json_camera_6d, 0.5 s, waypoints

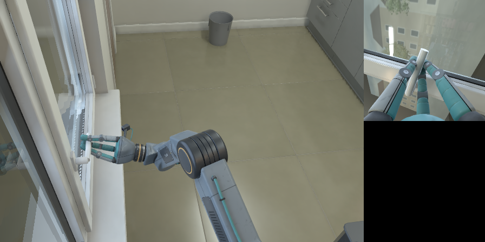R -298 77 1072, -96 -16 -25, -25 88 40, 11, tips 0 -25 157, 6 -3 151, -9 -2 152. Camera 1989, 5 -68 -73
{"arm": {"position": [-0.298, 0.077, 1.072], "rotation": [-0.152, -0.444, 0.883, -0.253, 0.881, 0.399], "gripper": 0.011, "thumb": [0.000, -0.025, 0.157], "index": [0.006, -0.003, 0.151], "middle": [-0.009, -0.002, 0.152]}}

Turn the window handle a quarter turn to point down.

{"arm": {"position": [-0.301, 0.125, 1.083], "rotation": [-0.145, -0.020, 0.989, -0.103, 0.995, 0.005], "gripper": 0.045, "thumb": [0.000, 0.051, 0.107], "index": [0.012, 0.012, 0.155], "middle": [-0.010, -0.021, 0.147]}}
